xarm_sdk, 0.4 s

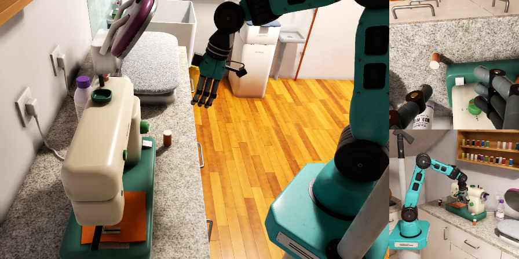R 428 142 224, 16 21 -97, -71 70 4, 45, tips 0 -32 122, 19 28 123, 0 28 123, -19 28 123. Camera -11 715 660, 49 -63 -61, -75 -66 7
arm.set_servo_cartesian([427.9, 141.7, 223.7, 177.8, 14.9, -135.2])
arm.set_gripper_position(363)
arm.move_thumb(0.0, -31.8, 121.7)
arm.move_index(19.3, 28.2, 123.0)
arm.move_middle(0.0, 28.2, 123.0)
arm.move_ring(-19.3, 28.2, 123.0)

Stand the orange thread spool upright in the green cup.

arm.set_servo_cartesian([484.7, 121.2, 155.4, 180.5, 20.3, -118.7])
arm.set_gripper_position(371)
arm.move_thumb(0.0, -31.5, 121.8)
arm.move_index(19.3, 29.2, 123.0)
arm.move_middle(0.0, 29.2, 123.0)
arm.move_ring(-19.3, 29.2, 123.0)
